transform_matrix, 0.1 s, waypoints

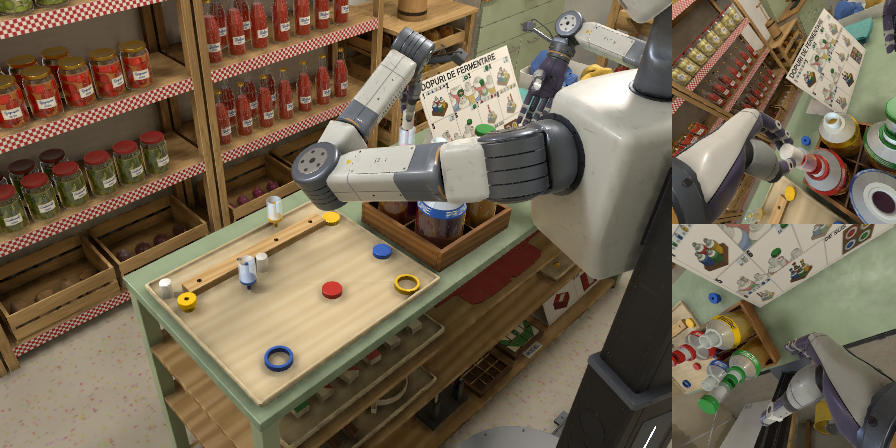R 576 -223 269, -58 75 -33, 37 -13 -92, 96, tips 15 -12 123, 21 106 124, 4 106 125, -13 107 122, -28 104 102. L 568 125 321, 3 -5 -100, -94 34 -5, 17, tips 14 -29 124, 24 -61 126, 6 -61 125, -11 -43 56, -22 -42 51. Base. Camera -549 753 963, 74 -30 -61, -37 -93 0
right matrix: 0.732 0.365 -0.575 0.576 0.652 -0.132 0.746 -0.223 0.197 -0.921 -0.335 0.269; gripper: 0.096; thumb: 0.015 -0.012 0.123; index: 0.021 0.106 0.124; middle: 0.004 0.106 0.125; ring: -0.013 0.107 0.122; little: -0.028 0.104 0.102
left matrix: -0.342 -0.939 0.031 0.568 -0.939 0.340 -0.052 0.125 0.038 -0.047 -0.998 0.321; gripper: 0.017; thumb: 0.014 -0.029 0.124; index: 0.024 -0.061 0.126; middle: 0.006 -0.061 0.125; ring: -0.011 -0.043 0.056; little: -0.022 -0.042 0.051
base: 0.000 0.000 0.000

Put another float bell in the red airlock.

right matrix: 0.732 0.365 -0.575 0.577 0.653 -0.133 0.746 -0.222 0.196 -0.922 -0.335 0.269
left matrix: -0.342 -0.939 0.032 0.568 -0.939 0.340 -0.052 0.125 0.038 -0.048 -0.998 0.315; gripper: 0.002; thumb: 0.016 -0.043 0.121; index: 0.022 -0.052 0.123; middle: 0.006 -0.056 0.123; ring: -0.010 -0.042 0.056; little: -0.021 -0.041 0.051
